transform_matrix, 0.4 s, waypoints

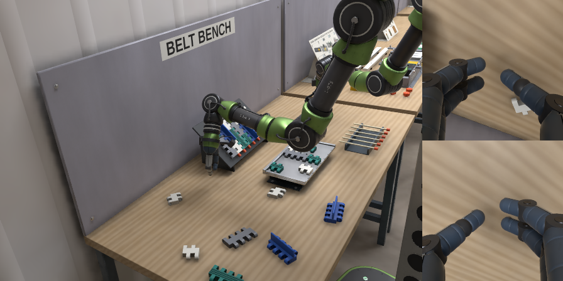R 626 -426 890, 0 -1 -100, -76 65 0, 16, tips 0 -17 145, 12 16 146, -12 16 146. L 538 382 913, 10 1 -99, -60 80 -5, 16, tips 0 17 145, 12 -16 147, -12 -16 147. Base. Camera -418 1143 1641, 70 -56 -45, -66 -75 -8
right matrix: -0.647 -0.763 -0.002 0.626 -0.763 0.647 -0.007 -0.426 0.007 -0.003 -1.000 0.890; gripper: 0.016; thumb: 0.000 -0.017 0.145; index: 0.012 0.016 0.146; middle: -0.012 0.016 0.146
left matrix: -0.792 -0.602 0.101 0.538 -0.604 0.797 0.013 0.382 -0.089 -0.051 -0.995 0.913; gripper: 0.016; thumb: 0.000 0.017 0.145; index: 0.012 -0.016 0.147; middle: -0.012 -0.016 0.147
base: 0.000 0.000 0.000

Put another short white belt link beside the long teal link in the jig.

right matrix: -0.647 -0.763 -0.002 0.626 -0.763 0.647 -0.007 -0.426 0.007 -0.002 -1.000 0.890; thumb: 0.000 -0.018 0.145
left matrix: -0.999 -0.049 0.004 0.563 -0.049 0.999 0.001 0.466 -0.004 0.001 -1.000 0.913
